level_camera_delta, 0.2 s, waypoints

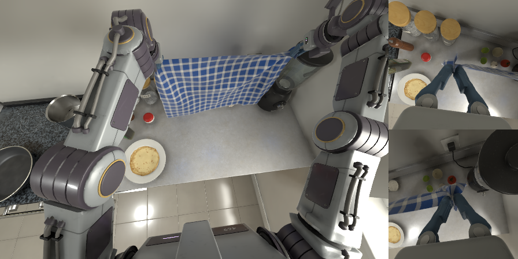R 362 328 421, -6 88 47, 99 0 12, 3. L -133 328 363, -6 88 47, 99 0 11, 2. Base. Head -7 69. Camera 1655, 0 93 36, 100 0 0

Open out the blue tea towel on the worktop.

R500500500500500500502 L500500500500500500502 B500500500
